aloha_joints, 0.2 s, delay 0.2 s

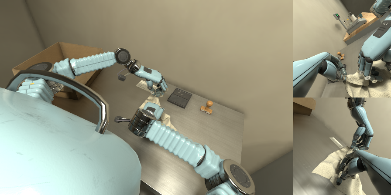R joints 74 30 -59 119 29 -97 76, 519 78 934, 1 0 -100, 98 21 1, 30, tips 16 66 127, 25 112 128, 6 112 127, -11 113 123, -28 115 107. L joints 78 65 -56 84 113 -53 -34, 631 108 1004, 5 -2 -100, -47 88 -4, 0, tips 16 -83 124, 24 -98 126, 6 -99 126, -11 -96 122, -27 -100 106. Torso joints 330. Camera 135 -91 1462, 66 33 -68, 51 -85 9
[1.363, 1.129, -0.977, 1.463, 1.965, -0.925, -0.593, 0.00, 0.016, -0.083, 0.124, 0.024, -0.098, 0.126, 0.006, -0.099, 0.126, -0.011, -0.096, 0.122, -0.027, -0.100, 0.106, 1.297, 0.530, -1.033, 2.074, 0.500, -1.690, 1.324, 0.28, 0.016, 0.066, 0.127, 0.025, 0.112, 0.128, 0.006, 0.112, 0.127, -0.011, 0.113, 0.123, -0.028, 0.115, 0.107, 0.330]

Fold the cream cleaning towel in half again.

[1.364, 1.129, -0.977, 1.464, 1.965, -0.924, -0.592, 0.00, 0.017, -0.084, 0.123, 0.024, -0.097, 0.126, 0.006, -0.098, 0.126, -0.011, -0.096, 0.122, -0.027, -0.100, 0.106, 1.319, 0.573, -0.972, 2.114, 0.578, -1.683, 1.267, 0.30, 0.016, 0.064, 0.126, 0.025, 0.114, 0.128, 0.006, 0.114, 0.127, -0.011, 0.115, 0.123, -0.028, 0.117, 0.107, 0.330]
